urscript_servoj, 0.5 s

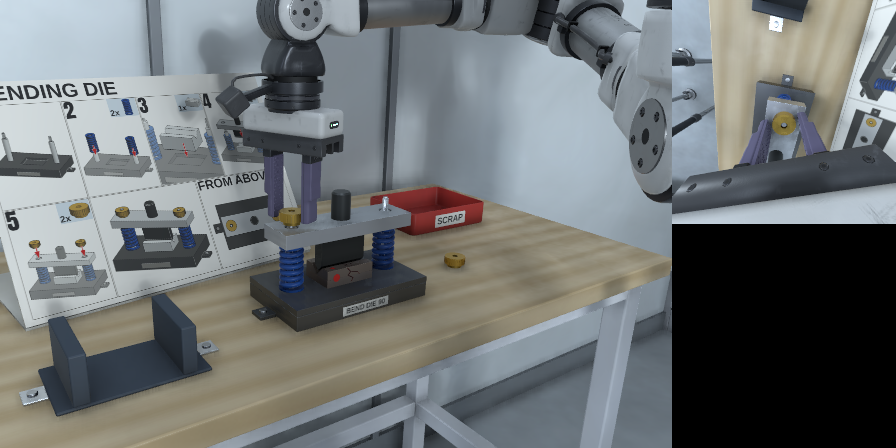R joints 36 108 -85 120 108 -85 149, 613 179 850, 0 0 -100, 91 41 0, 38. Torso joints 500. Base. Camera 1 537 1061, 78 -54 -31, -56 -83 2
servoj([0.6333, 1.8770, -1.4885, 2.0865, 1.8767, -1.4887, 2.6015])
rq_move(167)
set_torso([0.500])
set_base([0.000, 0.000, 0.0000])

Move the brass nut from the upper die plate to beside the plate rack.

servoj([0.6341, 1.9043, -1.5042, 2.0862, 1.8918, -1.4638, 2.9001])
rq_move(218)
